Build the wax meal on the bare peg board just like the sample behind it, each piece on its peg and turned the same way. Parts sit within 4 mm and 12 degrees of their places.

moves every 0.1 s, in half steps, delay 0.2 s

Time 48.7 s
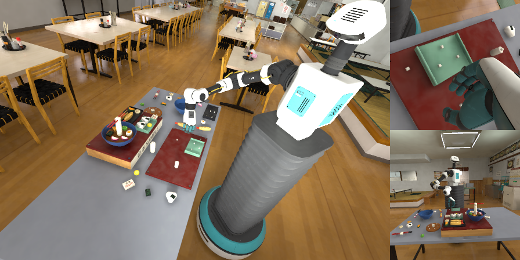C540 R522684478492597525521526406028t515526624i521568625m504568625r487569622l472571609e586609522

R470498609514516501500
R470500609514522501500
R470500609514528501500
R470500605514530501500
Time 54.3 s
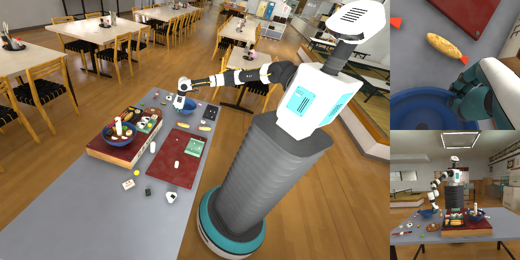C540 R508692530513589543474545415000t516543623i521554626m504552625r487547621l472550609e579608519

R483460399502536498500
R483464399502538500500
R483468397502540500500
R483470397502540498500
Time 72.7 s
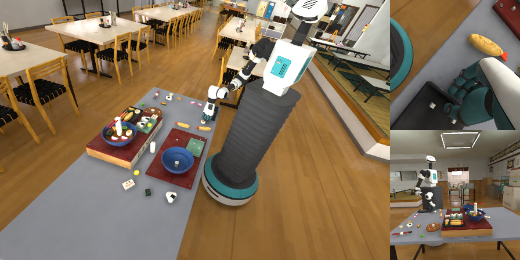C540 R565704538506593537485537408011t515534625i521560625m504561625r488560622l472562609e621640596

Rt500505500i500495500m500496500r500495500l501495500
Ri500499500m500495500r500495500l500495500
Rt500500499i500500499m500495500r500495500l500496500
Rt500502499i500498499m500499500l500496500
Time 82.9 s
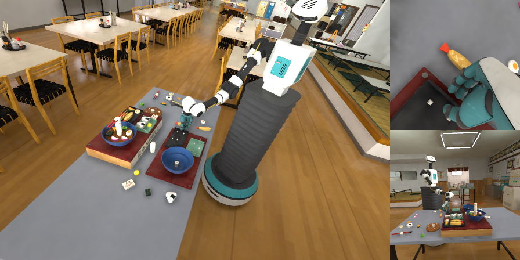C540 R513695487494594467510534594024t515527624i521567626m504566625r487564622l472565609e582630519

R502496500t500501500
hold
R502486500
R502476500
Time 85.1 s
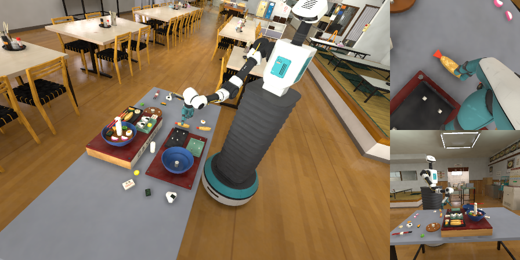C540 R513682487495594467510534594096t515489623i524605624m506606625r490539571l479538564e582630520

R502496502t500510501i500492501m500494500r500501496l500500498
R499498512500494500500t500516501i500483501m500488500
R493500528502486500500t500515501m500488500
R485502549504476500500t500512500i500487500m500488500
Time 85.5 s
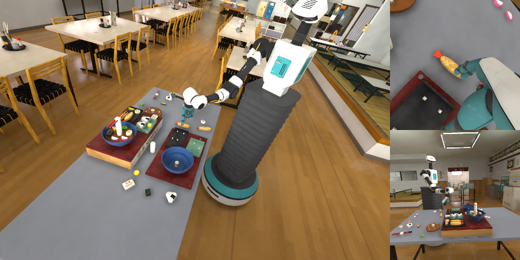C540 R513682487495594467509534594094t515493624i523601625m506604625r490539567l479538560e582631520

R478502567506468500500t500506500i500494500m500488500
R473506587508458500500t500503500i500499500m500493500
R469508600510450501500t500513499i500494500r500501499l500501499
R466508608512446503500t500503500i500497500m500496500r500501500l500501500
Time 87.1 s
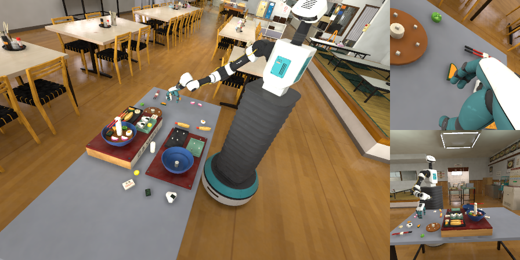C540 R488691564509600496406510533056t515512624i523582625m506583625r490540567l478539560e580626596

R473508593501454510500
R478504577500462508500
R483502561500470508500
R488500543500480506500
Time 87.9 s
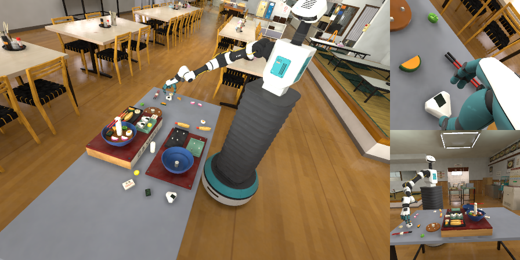C540 R479694593500600499401500486056t515512624i523582625m506583625r490540567l478539560e576612609

hold
hold
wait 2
R504496496
hold
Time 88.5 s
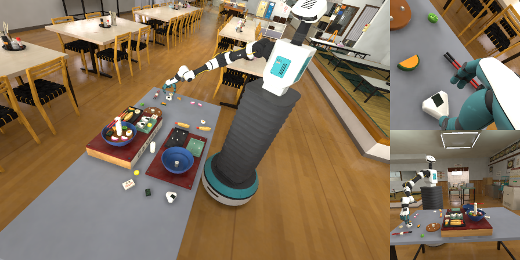C540 R479694593500600499401500486056t515512624i523582625m506583625r490540567l478539560e576612609

hold
hold
R502504496502502500500
R502514496
R502528494502502500500
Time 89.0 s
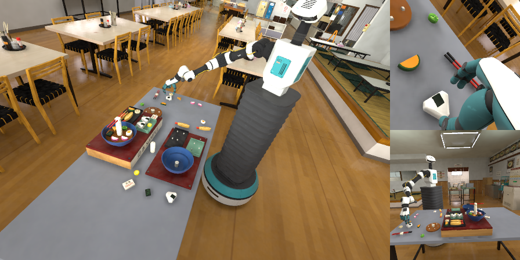C540 R479694593500600500401500486056t515512624i523582625m506583625r490540567l478539560e576613608

R502534494500502500500
R504536494500502500500
R502530496
R502520496
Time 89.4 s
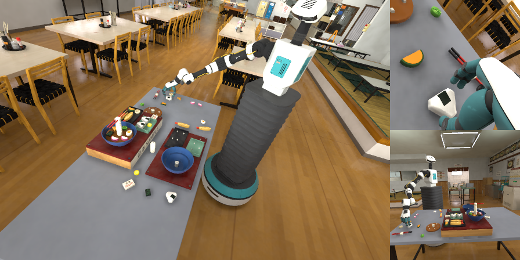C540 R479701592500600500401500488056t515512624i523582625m506583625r490540567l478539560e577619602

R502510498
hold
hold
hold
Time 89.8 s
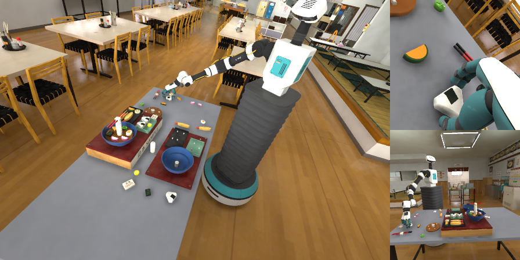C540 R479705592500600500401500488056t515512624i523582625m506583625r490540567l478539560e576622599

Rt500505500i500495500m500495500
hold
Rt500505500i500495500m500495500
Rt500504500i500495500m500495500
Rt500504500i500495500m500495500
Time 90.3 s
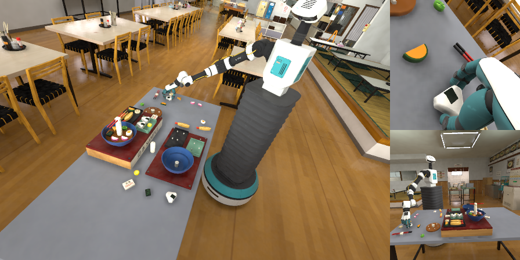C540 R479705592500600500401500488048t515515624i523578625m506578625r490540567l478539560e576622599

Rt500499500i500499500m500495500
Rt500504500i500499500m500499499r500500499l501500499
Rt501512498i500496499m500496498r500500497l501500498
Rt501520497i499492499m500494498l501500497
Rm500492498r500500497
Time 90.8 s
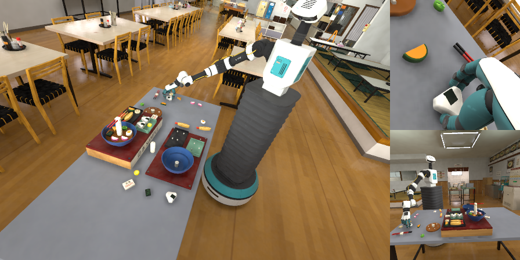C540 R479705592500600500401500488044t515516624i524576625m506575625r490540566l479539559e576622599

Rt501519497i499490499m500491498r500500497l501500497
R504494496m500490498r500500497
R504482494r500500497l500500498
R507468490502498500500i499490498r500500497l500500498
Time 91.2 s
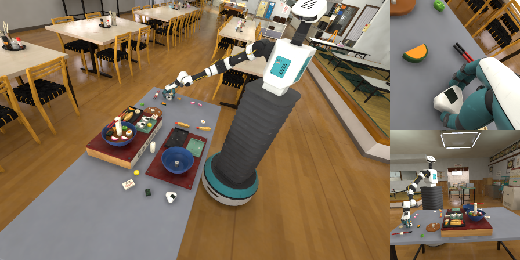C540 R479705592500600500401500488042t515518624i524575626m506575625r490540562l479540556e576621599

R511456473502490500500
R523454451500482500500r500501497l500501498
R534454426498474500500
R543456406500468500500
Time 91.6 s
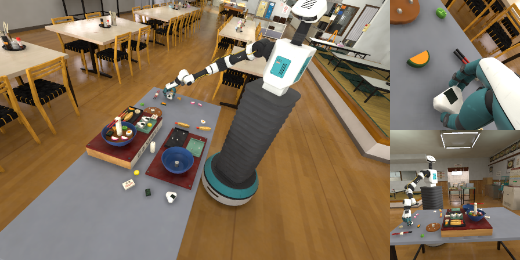C540 R480699589500600501401500484042t515518624i524575625m506575625r490540559l479540554e577619603

R546462394500462500500r500501498l500501498
R546466390500460500500
R548474390498460498500
R548478390498460498500t502519496r499502499
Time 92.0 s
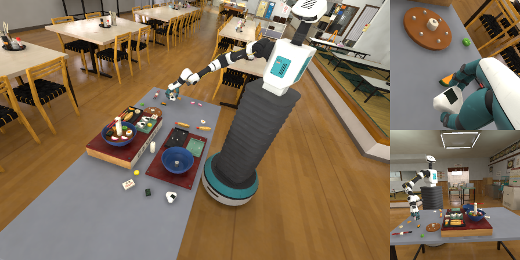C540 R488692571499600501407500462042t515518624i524575625m506575625r490541557l478541552e579613610

R548478390498460498500
R546480390500460500500
R548482388500460500500
R546484390500460498500
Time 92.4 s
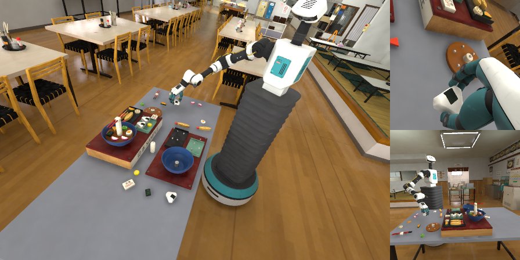C540 R498687546500600501424500435041t515518624i524575625m506575625r490543556l478541551e581619606

R546486392500460498500
R546488390500460500500
R548490390498460500500
R546490390498460500500
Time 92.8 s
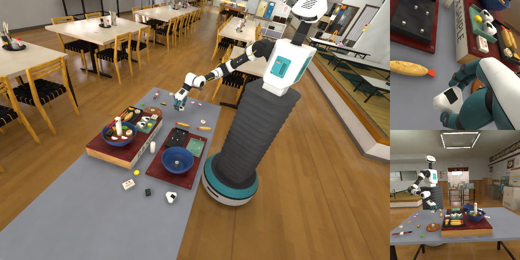C540 R506685527500600501442501419041t515518624i524575625m506575625r490543556l478541551e582627597

R548492388500460498500
R546494390500460500500
R548496390500460500500
R546496392500462500500
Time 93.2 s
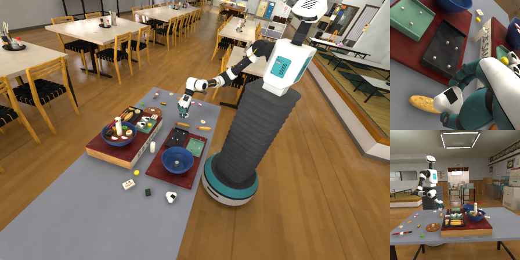C540 R517684502500600500470500405041t516518624i524575625m506575625r490543556l478541551e586640573

R548498388500460498500
R548500390500460500500
R548504390500460500500
R546508396500462500500
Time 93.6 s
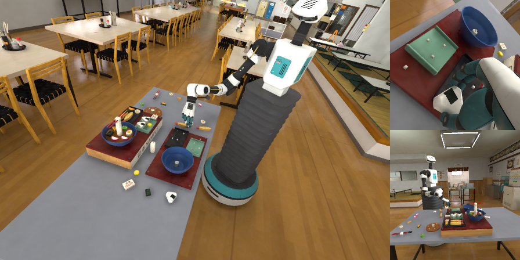C540 R524684483500600500493500400041t516518624i524575625m506575625r490543556l478541551e588643556

R543512404500464500500
R538518418500470500500
R527526443500480500500
R518530467500488500500
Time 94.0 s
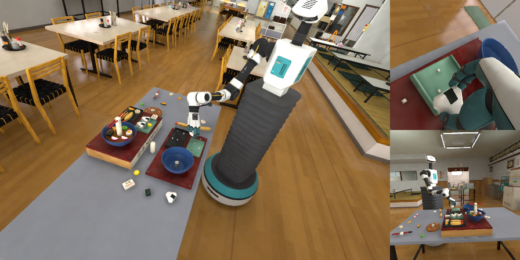C540 R534688461500600501522501402041t516518624i524575625m506575625r490543556l478541551e590639530

R509528486
R504518494
R502508500
hold
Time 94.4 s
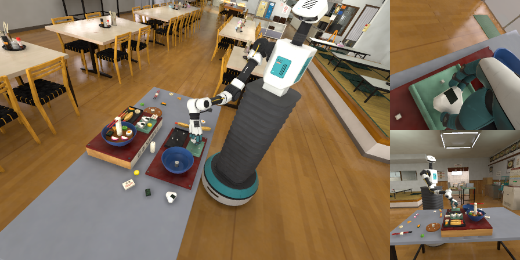C540 R536694456500600501527501404041t516518624i524575625m506575625r490543556l478541551e589637525

hold
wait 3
R500496502
hold
hold
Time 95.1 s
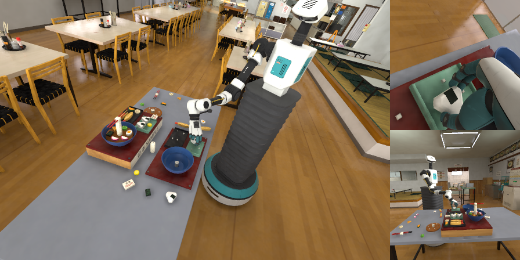C540 R536694456500600501527501404041t516518624i524575625m506575625r490543556l478541551e589637525

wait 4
R504500502500498502500
R504504502498496502500
R506508504498494502500
R504508504
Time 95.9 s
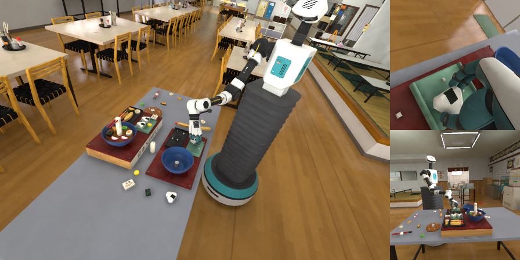C540 R535694457500600501527501404041t516518624i524575625m506575625r490543556l478541551e589637525

R504508502
R502508500
R502508500
R502510500
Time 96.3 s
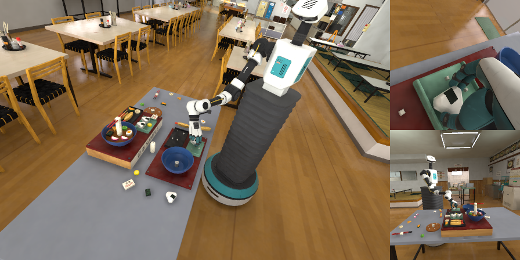C540 R536697457499600500530500404041t516518624i524574625m506575625r490543556l478541551e589637526

R502508500
hold
R502496500
hold
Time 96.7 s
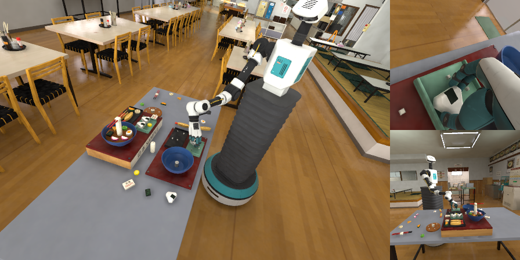C540 R535698457499600500530500404041t515519624i524575625m506575625r490543556l478541551e589636525

hold
hold
hold
hold
R504498500t500511498i499494499m500494498
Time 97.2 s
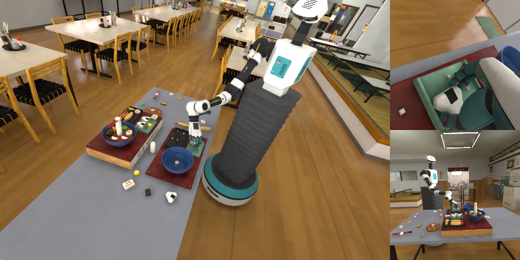C540 R535698457499600500530500404041t516518624i524575625m506575626r490543556l478541551e589636525

Rt500502500i500499500m500499500
Rt500498500i500502500m500502500
Rt501497500i500503500m500503500
hold
Rt501497500
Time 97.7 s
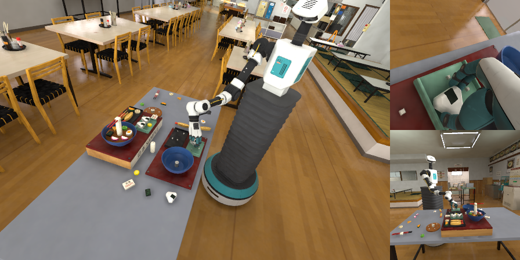C540 R536698457499600500530500404044t515518624i524576625m506577626r490543556l478541551e589637525

Rt501495500i500503500m500503500
R504496500t501494500
R504494498t501493500
R502490500t501493501
R502482500t502493501
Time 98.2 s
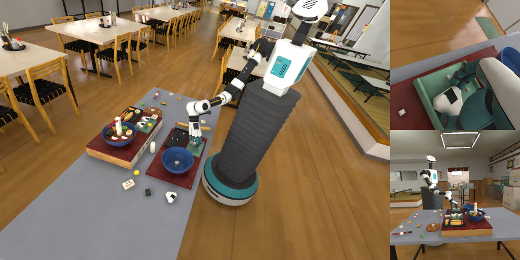C540 R536698457499600500530500404049t515516624i524580625m507580626r490543556l478541551e589637525

R502468502
R504464500t501498500r500499501l500499501
R502474500t499503500r500499502l501498503
Rr500498506l501498505
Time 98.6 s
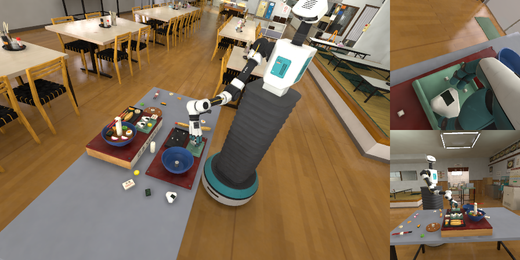C540 R536695457499600500530500404056t516509625i524580625m507581626r490543556l478541551e589637526

Rt499503500r500499504
Rr500497504
Rr500499505l500500502
R502486502
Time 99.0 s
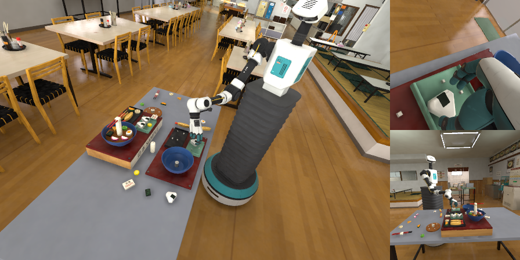C540 R536692457499600500530500404053t515512625i524580625m507581626r490541561l479539555e589637526

R500472506500504500500l500500502
R495464524500512500500
R487464547500522500500r500500501l501500502
R476468575500536500500
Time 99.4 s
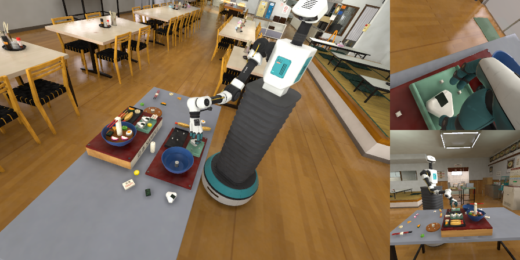C540 R535690458499600500529500404053t515512625i524580625m507581626r490540565l478539557e590637527

R469474597500546500500
R464482608500552500500l500500501
R464488610500554500500t500503500i499496500m500496500
R464494608500554500500t500504500i499498500m500498500
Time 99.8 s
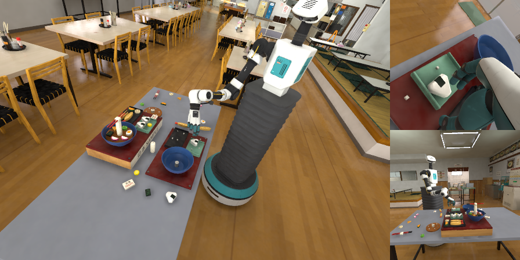C540 R531684471499600500507500400053t515513625i524580625m507581626r490540566l479539559e591642541

R464498608500554500500t500502500i500498500m500497500
R462500608500554500500t500505499i500498499m500497499
R464500608500554500500t500502500i500498500m500498500
R464502608500554500500t500506499i500497500m500497499r500500499l500500499
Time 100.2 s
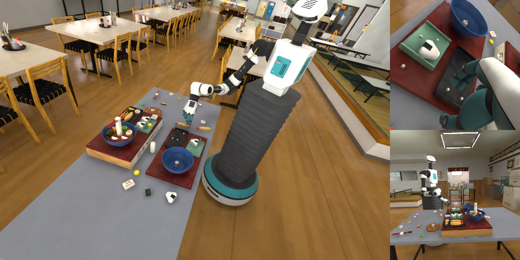C540 R522683496499600500465500406047t515515625i524578625m507578626r490540566l479539560e592643570

R464504608500554500500t499499500i500500501m500501500r500501500l501500500
R462506608500554500500m500501500
R462506606502554500500i500501500
R462508608502556500500
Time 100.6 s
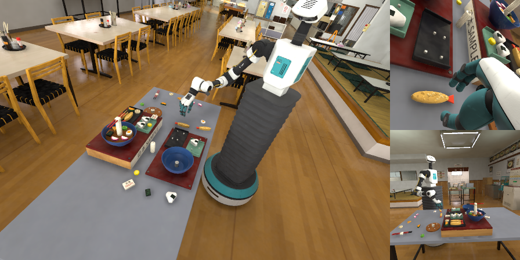C540 R515684518500600499433499426042t515519624i524576626m506576625r490540566l479539559e591635591

R462508608500556500500
R464508608500554500500
R464508606500554500500
R462510606502554500500
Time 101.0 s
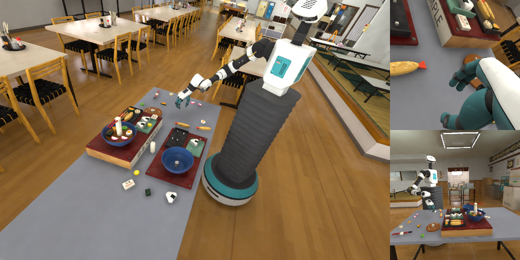C540 R507686540500600499410500456044t515517624i524576625m507577625r490541566l479539560e589624606

R462510608502556500500
R462510608500554500500
R464512606500554500500
R462512608502554500500
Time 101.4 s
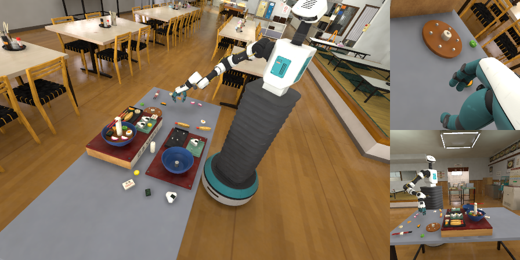C540 R500688562500600500400500492044t515517624i524576625m507577625r490541566l479539560e585615613

R462510608502554500500
R462510608500554500500
R464512608500554500500
R467512600502552500500
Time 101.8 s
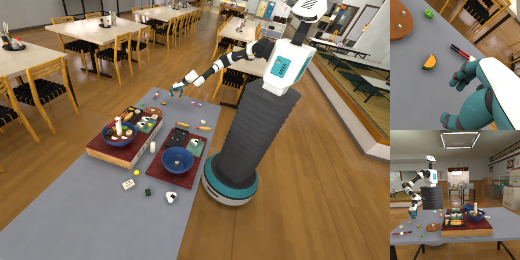C540 R492691584500600499404501528045t515517624i524576625m507577625r490541566l479539560e582612613

R469510591502546502500
R476508573502538500500
R481506561502532500500
R486504541502524500500
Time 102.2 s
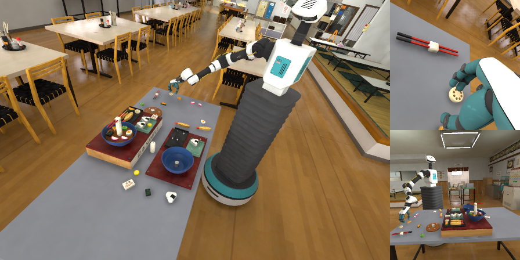C540 R485694604500600499419500559045t515517624i524576625m507577625r490541566l479539560e579615608

R493502528502516500500
R497498514
hold
R502496498500500502500
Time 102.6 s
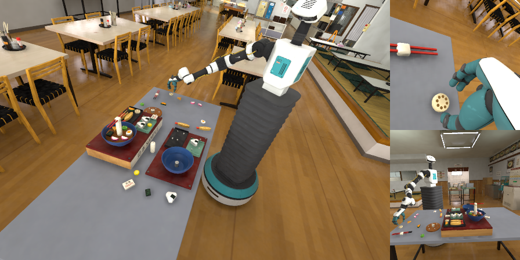C540 R482695612500600499429501570045t515517624i524576625m507577625r490541566l479539560e577618604

hold
R502496498
R502498498
R502506498
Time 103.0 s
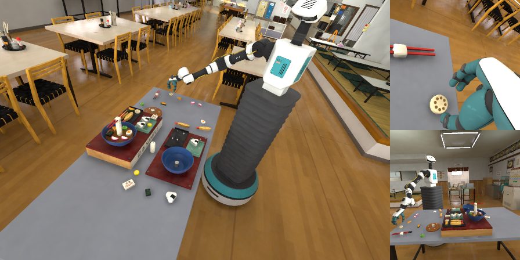C540 R482695613500600499429500571045t515517624i524576625m507577625r490541566l479539560e577618604

R500518496500496500500
R500530496502494500500
R502534496
R504534496500498500500
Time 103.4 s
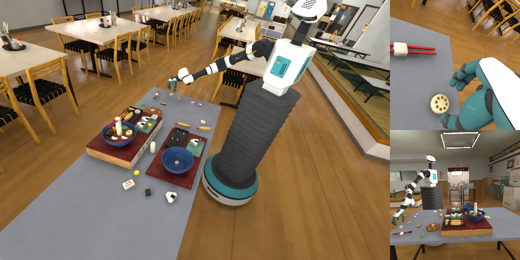C540 R482698613500600499428500569045t515517624i524576625m507577625r490541566l479539560e577621600

R502526496
R502516498
R502508498
R502500500502500500500
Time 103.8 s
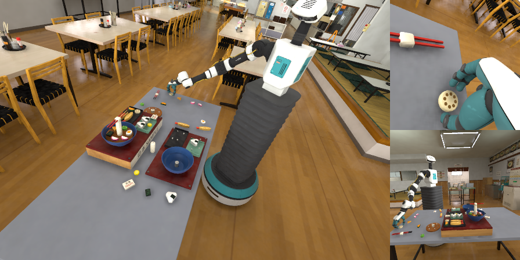C540 R482705613500600500427500568045t515517624i524576625m507577625r490541566l479539560e576624595

hold
hold
Rt500505500i500495500m500495500
hold
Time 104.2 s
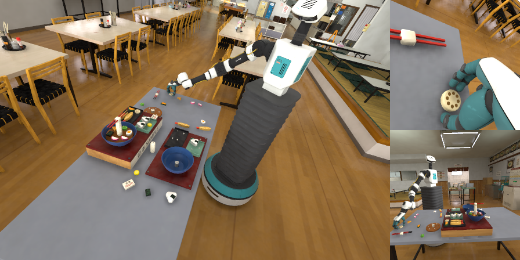C540 R482706613500600500427500568044t515517624i524576625m506577625r490541566l479539560e575625593

hold
Rt500504500i500495500m500495500
Rt500504500i500495500m500495500
Rm500495500
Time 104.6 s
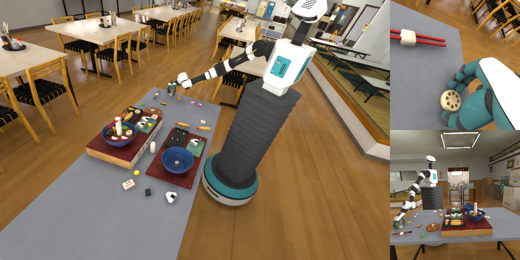C540 R482706613500600500427500568036t515520624i524572625m506572625r490541566l479539560e575625593

Rt500499500i500495500m500498500
Rt500502500i500499500
R504486496t501509498i499497499m500496498r500500498l500500499
R504472492t501517496i499494498m500494497r500500497l500500497
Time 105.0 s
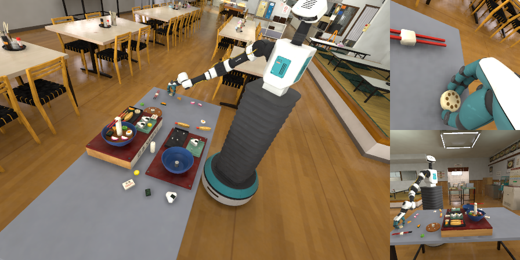C540 R482706613500600500427500568031t515521624i524568626m506568625r490541566l479539560e575625593

R507454476t502519496i499492498m499492497
R514446457t501517496r500500497l501500497
R524438431r500500497l501501498
R531436411500498500500i499491498l501501498
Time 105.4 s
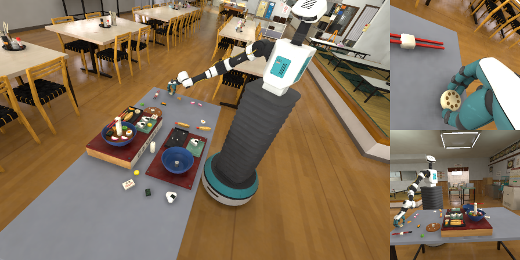C540 R482702611500600500427500568029t515524624i524567625m506568625r490540564l479539557e577623598

R535438398r500500497l500500498
R536442394
R534448392r500500497l500500498
R534450390498498498500
